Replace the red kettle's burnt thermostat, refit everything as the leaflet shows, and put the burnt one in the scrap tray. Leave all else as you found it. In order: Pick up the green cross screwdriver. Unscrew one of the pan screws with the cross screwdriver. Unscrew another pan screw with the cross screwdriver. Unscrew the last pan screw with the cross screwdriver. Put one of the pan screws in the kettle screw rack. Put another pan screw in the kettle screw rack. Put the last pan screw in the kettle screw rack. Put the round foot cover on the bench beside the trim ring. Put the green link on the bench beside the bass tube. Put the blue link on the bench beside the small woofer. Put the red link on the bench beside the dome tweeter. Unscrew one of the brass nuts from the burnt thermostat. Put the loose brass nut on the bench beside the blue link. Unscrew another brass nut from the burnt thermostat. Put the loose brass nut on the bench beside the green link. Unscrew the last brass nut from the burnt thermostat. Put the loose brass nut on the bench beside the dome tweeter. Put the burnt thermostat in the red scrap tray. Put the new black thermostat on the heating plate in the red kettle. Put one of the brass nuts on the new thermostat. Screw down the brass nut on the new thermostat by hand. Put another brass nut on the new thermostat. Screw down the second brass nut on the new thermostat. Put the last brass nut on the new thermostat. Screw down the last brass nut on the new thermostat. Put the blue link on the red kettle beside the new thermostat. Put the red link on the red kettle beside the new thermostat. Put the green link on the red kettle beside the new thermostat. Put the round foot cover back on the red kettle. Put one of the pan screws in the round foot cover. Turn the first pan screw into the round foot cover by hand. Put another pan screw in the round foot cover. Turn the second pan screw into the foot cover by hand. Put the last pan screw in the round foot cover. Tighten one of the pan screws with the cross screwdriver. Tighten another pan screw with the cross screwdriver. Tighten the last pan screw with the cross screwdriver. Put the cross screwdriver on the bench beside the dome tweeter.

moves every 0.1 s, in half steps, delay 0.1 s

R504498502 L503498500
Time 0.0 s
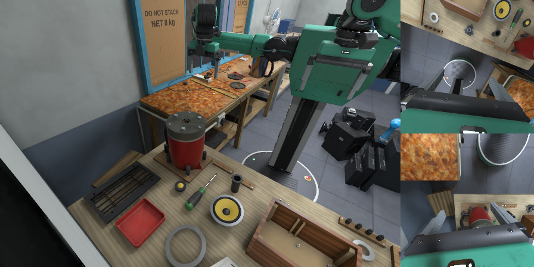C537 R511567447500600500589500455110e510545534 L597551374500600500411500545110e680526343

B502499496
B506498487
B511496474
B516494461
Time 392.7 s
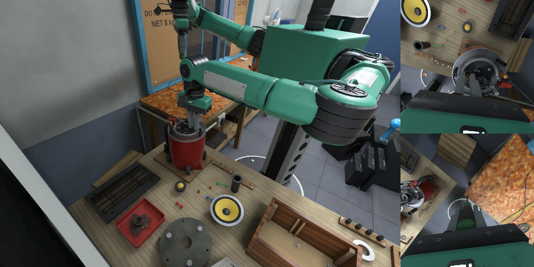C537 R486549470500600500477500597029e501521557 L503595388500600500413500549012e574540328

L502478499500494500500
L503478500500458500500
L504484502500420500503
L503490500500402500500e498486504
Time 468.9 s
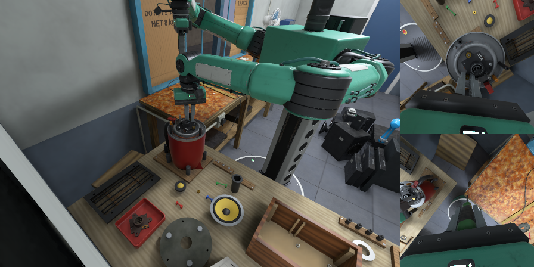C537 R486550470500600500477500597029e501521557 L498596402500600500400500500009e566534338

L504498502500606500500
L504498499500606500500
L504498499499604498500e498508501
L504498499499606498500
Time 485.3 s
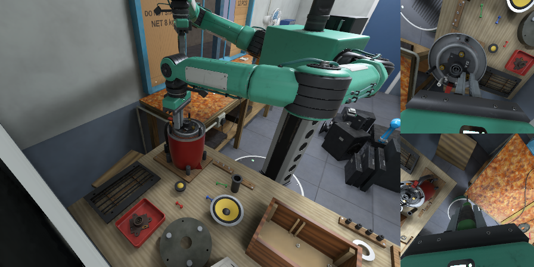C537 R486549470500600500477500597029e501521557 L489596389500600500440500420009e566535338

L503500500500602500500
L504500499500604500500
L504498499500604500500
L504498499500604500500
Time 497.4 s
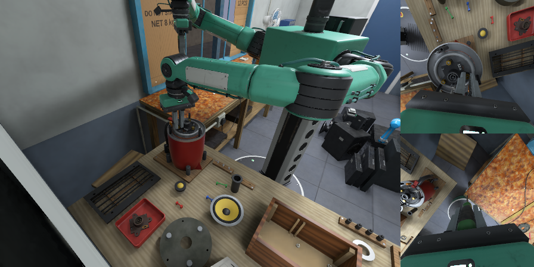C537 R486549470500600500477500597029e501522557 L489596389500600500404500472009e567534338

L503498500500600500500
L503498500500600500500e497506502
L503498500500600500500
L504498502500598500500
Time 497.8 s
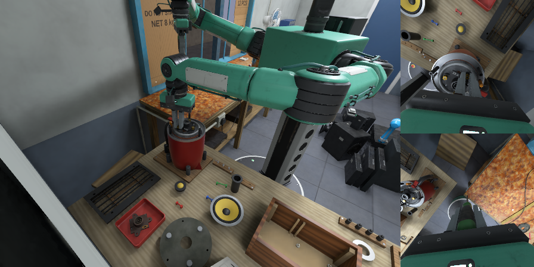C537 R486549470500600500477500597029e501522557 L489596389500600500411500546009e567536337

L504498502500600500500
L503500500500602500500
L503500500500594500500
L503500500500556500500
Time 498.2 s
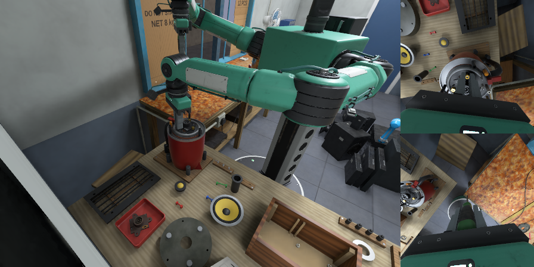C537 R486549470500600500477500597029e501522557 L489596389500600500467500594009e567538337

L503500500502520499500
hold
L503500500500500500500
L503500500500500500515
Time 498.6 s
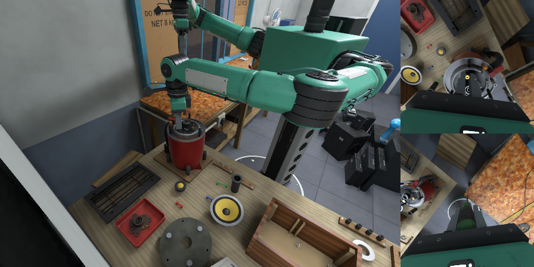C537 R486549470500600500477500597029e501522557 L489596389500600500483500599009e566538337

L503500500500500500503
L503498500
L503490500
L503480498501492502500
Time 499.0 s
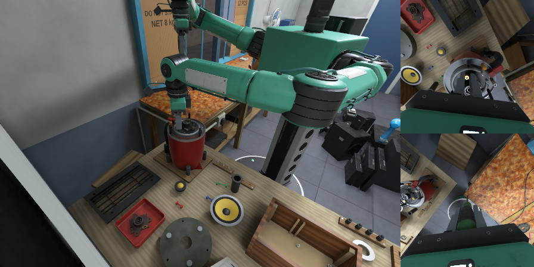C537 R486550470500600500477500597029e501522557 L489596389500600500484500599013e566538337

L503478498501456502500
L504482499500420500503e498486504
L503490500500404500500e498482507
L503496500500400500500e497492505
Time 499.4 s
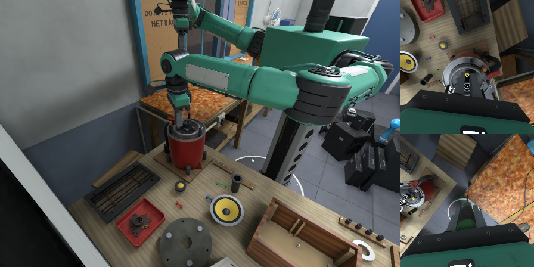C537 R486549470500600500477500597029e501522557 L489592389500600500446500584015e567534337

L504498499500398500500
L503496498500400500500
L504498499501402502500
L503498500501400502500e498492504
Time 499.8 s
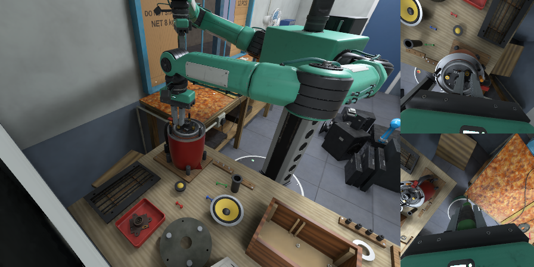C537 R486549470500600500477500597029e501522557 L489592389500600500403500523015e567533337

L503498500500400500500
L503496500500400500500
L503498500500400500500
L504500499500400500500
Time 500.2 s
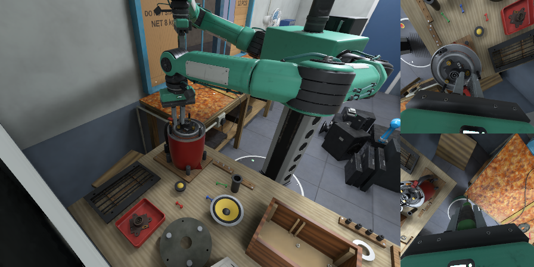C537 R486549470500600500477500597029e501522557 L489592389500600500414500449015e567531338

L504498499501400502500e498490504
L503498498501400502500
L502496499500400500500
L503498500500400500500
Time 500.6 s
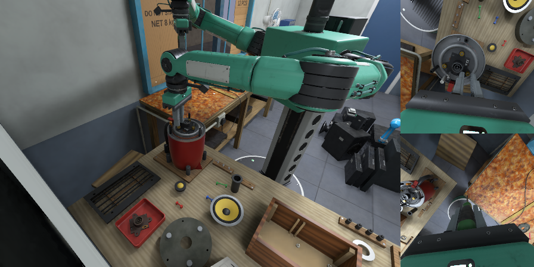C537 R486549470500600500477500597029e501522557 L489592389500600500472500404015e567528338

L503504500500400500500
L503514500500400500500e496492508
L503516500500400500500
L504514499500400500500
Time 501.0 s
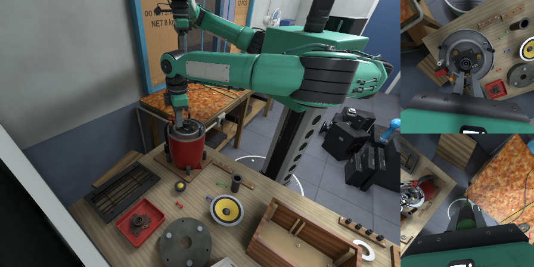C537 R486550470500600500477500597029e501522557 L489594389500600500547500412015e567526339

L504508499500402500500
L503502498500408500500
L502498499500442500500
L502498499500480500485
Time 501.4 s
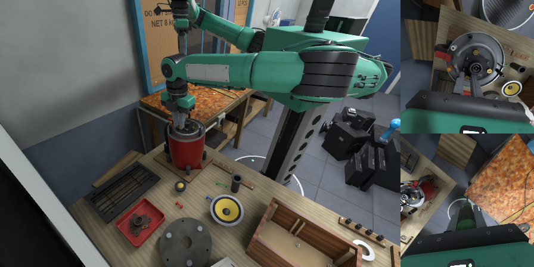C537 R486549470500600500477500597029e501522557 L489596389500600500592500462015e567525340

hold
hold
hold
L504498499501506502500
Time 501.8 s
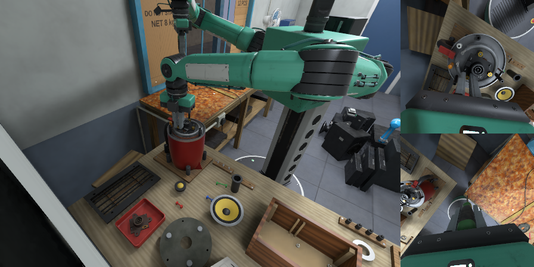C537 R486549470500600500477500597029e501522557 L489596389500600500594500465009e567525340

L504498499501542502500
L504498499500580500500
L503498500498598501500
L503498500498600501500
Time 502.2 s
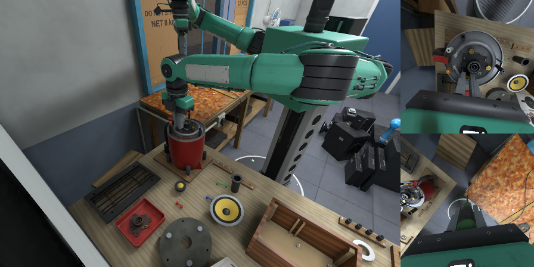C537 R486549470500600500477500597029e501522557 L489596389500600500565500424009e567527339

L503498500500600500500e496512501
L503498500500600500500
L503498500500600500500
L503500500500600500500
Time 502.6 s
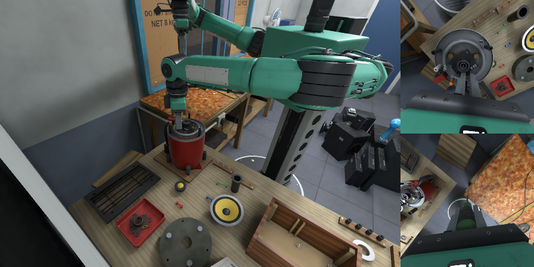C537 R486549470500600500477500597029e501522557 L489596389500600500495500400009e567529339

L503500500500600500500
L503500500500600500500
L504500499500600500500
L506500501502600499500
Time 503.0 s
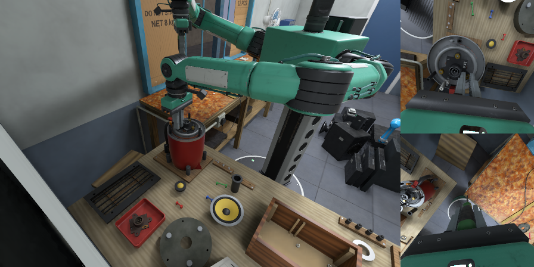C537 R485550470500600500477500597029e501522557 L489596389500600499428499431010e567532338

L504500502502600499500e497510502
L503500500500600500500
L503500500500600500500
L503500500500600500500
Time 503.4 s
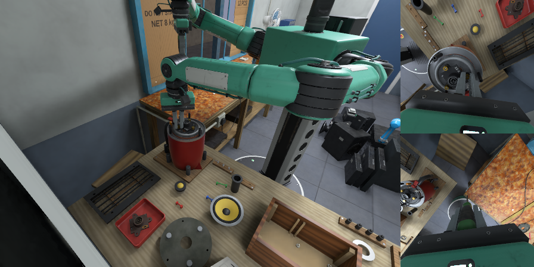C537 R486549470500600500477500597029e501522557 L489596389500600500400500500009e567534338

L504500499500600500500
L504500499500600500500
L504500499500602500500
L504500499500600500500
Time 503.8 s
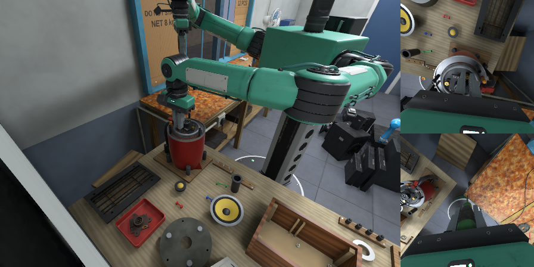C537 R486549470500600500477500597029e501522557 L489596389499600500428500569009e567536337

L504500499500600500500
L503500500500592500500e495506504
L504500502500556500500
L504500502500520500500
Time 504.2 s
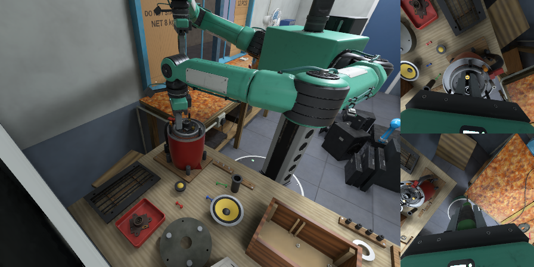C537 R486549470500600500477500597029e501521557 L489596389499600500482500598009e567537337

hold
hold
L503498500500500500500
hold
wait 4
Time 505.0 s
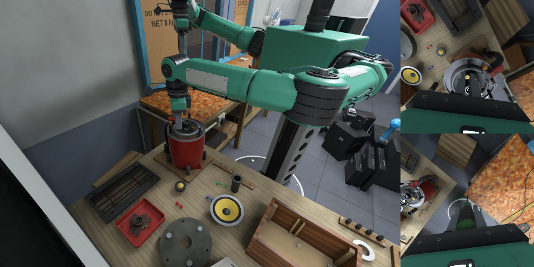C537 R486549470500600500477500597029e501522557 L489596389500600500484500599009e567537337

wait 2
L503498500500500500515
L503498500500500500503
hold
L503492498
L505480496
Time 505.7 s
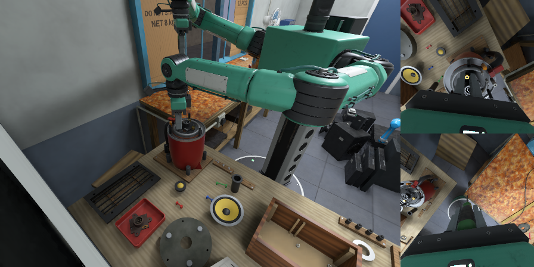C537 R486549470500600500477500597029e501522557 L489596389500600499484500599012e566537337

L503476498502472499500
L503478500502432499503
L503486500500406500500
L503494498498400501500
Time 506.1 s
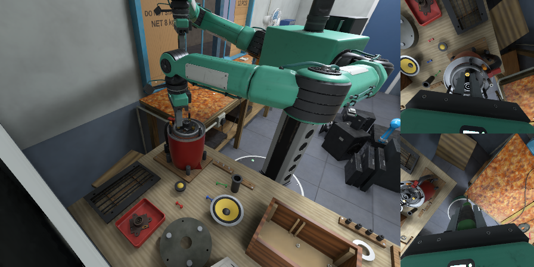C537 R486549470500600500477500597029e501522557 L489591389500600500452500588015e567534337

L503498498501400502500
L504498499501400502500
L504500499500400500500e498492504
L503500500500400500500
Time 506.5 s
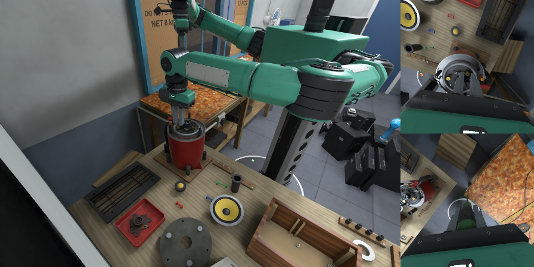C537 R486549470500600500477500597029e501522557 L489591389500600500405500530015e567533337

L502498499500402500500
L502498499500400500500
L504498499501400502500
L504498499501402502500e500488503
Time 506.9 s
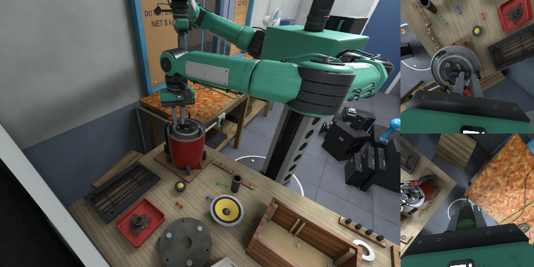C537 R486549470500600500477500597029e501522557 L489592389500600500410500456015e567531338

L503498498500400500500
L503498500500400500500
L503498500500400500500
L503498500500400500500
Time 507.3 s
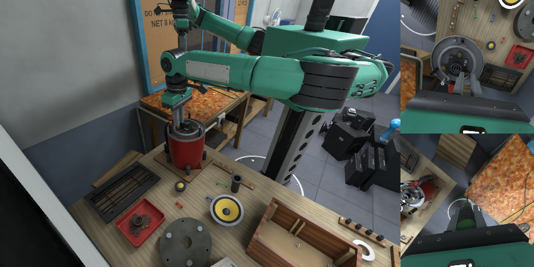C537 R486549470500600500477500597029e501521557 L489592389500600500465500406015e567528338

L502502499500400500500
L504512499500400500500
L503518500500400500500e498492507
L503516500500400500500e496494508
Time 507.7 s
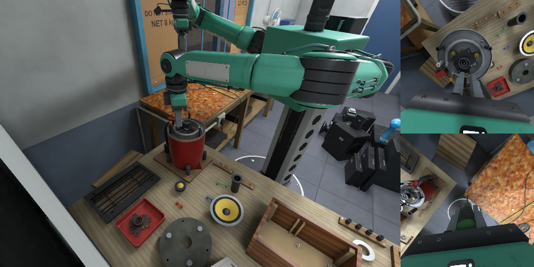C537 R486549470500600500477500597029e501522557 L489594389500600500539500408015e567527339

L502508499500400500500e495498507
L503504500500400500500e498490507
L503500500500426500500
L503498500500468500485
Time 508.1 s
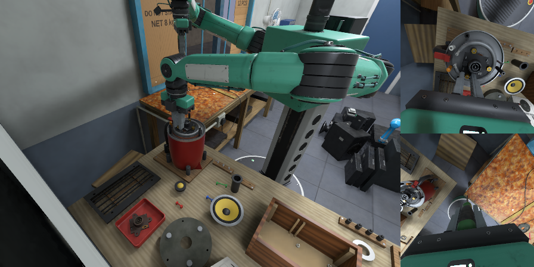C537 R486549470500600500477500597029e501522557 L489596389500600500591500458015e567524340

L502498499
hold
hold
hold
L502498499500526503500
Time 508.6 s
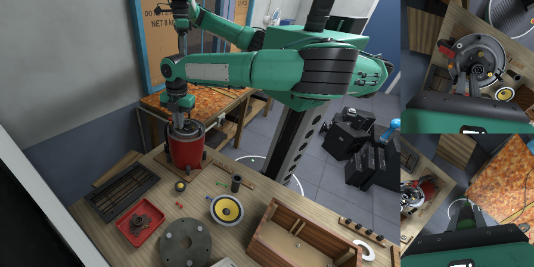C537 R486549470500600500477500597029e501522557 L489596389500600500594500465009e567524340

L502498499500566503500
L503498498500592500500
L504498499500600500500
L504498499500600500500
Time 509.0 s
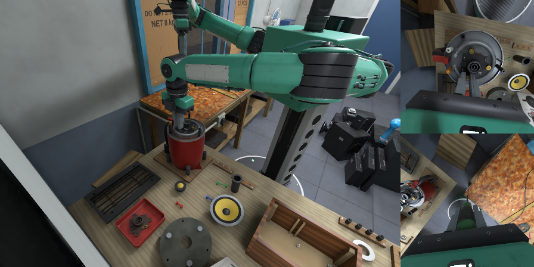C537 R486549470500600500477500597029e501522557 L489596389500600500564500423009e567527339

L503498500500600500500
L503498500500600500500
L503498500500600500500
L504500502500600500500
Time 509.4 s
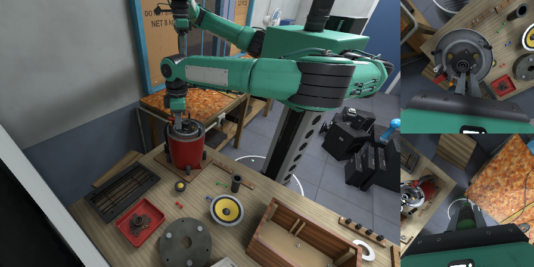C537 R486549470500600500477500597029e501522557 L489596389500600500494500400009e567530339

L504500502501600502500
L506500501501600502500
L506500501500600500500e498506501
L504500499500600500500
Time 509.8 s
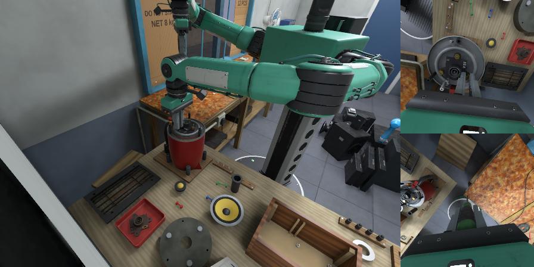C537 R486549470500600500477500597029e501522557 L489596389499600500426499432009e567532338

L504500499500600500500
L506500501499600498500
L506500501499600498500
L504500502500602500500
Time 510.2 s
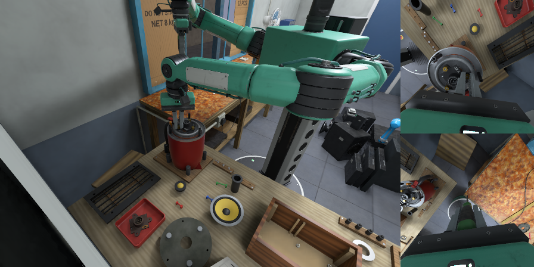C537 R486549470500600500477500597029e501522557 L489596389499600499400499501009e567534337

L503500500502600499500
L503500500502598499500
L504500499500600500500
L504500499500600500500
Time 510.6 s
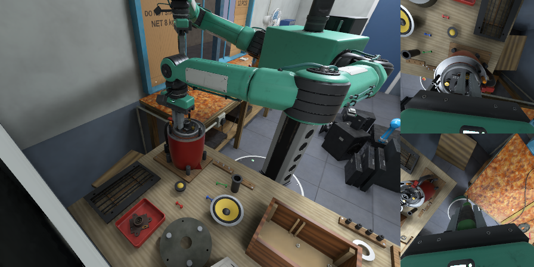C537 R486549470500600500477500597029e501522557 L489596389500600500429500570009e567536337

L504500499500600500500e495504504
L503500500500574500500
L503500500500534500500
hold
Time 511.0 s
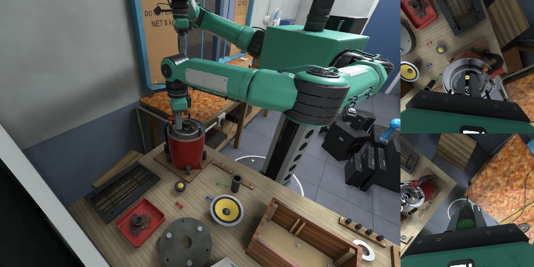C537 R486549470500600500477500597029e501521557 L489596389500600500482500598009e567537337

hold
L503500500500498500515
L504500499500498500503
L503496498
